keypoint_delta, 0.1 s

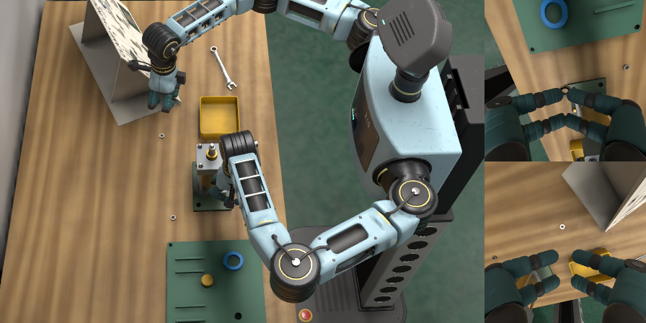R -132 1290 1003, 0 100 0, 24 0 97, 14, tips 19 -15 109, 19 15 109, -19 15 109, -19 -15 109. L 44 1335 749, 0 100 0, -99 0 14, 3, tips 19 9 108, 19 -10 109, -19 -5 108, -19 6 108. Base. Camera 1447, 4 84 54, 100 -5 0

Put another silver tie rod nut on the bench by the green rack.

R500500500499500496501500505t500499500i500500500m500500500r500500500 L502563490504500497496500504t500497498i500506496m500505497r500495497 B500500500
